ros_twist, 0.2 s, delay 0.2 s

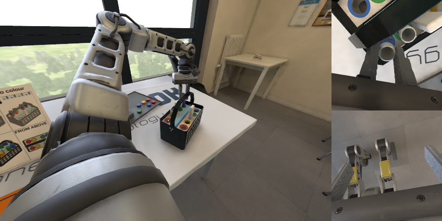R 351 -198 1047, 0 0 -100, 0 -100 0, 110. L 430 450 912, -7 -15 -99, -92 40 1, 23. Base. Head 58 36. Camera 87 74 1191, 43 69 -59, 85 -53 0

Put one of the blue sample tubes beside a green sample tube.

right_twist: {linear: {x: 0.000, y: 0.000, z: 0.000}, angular: {x: 0.00, y: 0.00, z: 0.00}}
right_gripper: {position: 0.110}
left_twist: {linear: {x: -0.004, y: 0.002, z: -0.010}, angular: {x: 0.00, y: 0.00, z: 0.00}}
left_gripper: {position: 0.000}
cmd_vel: {linear: {x: 0.000, y: 0.000}, angular: {z: 0.00}}
head: {pan: 0.00, tilt: 0.00}
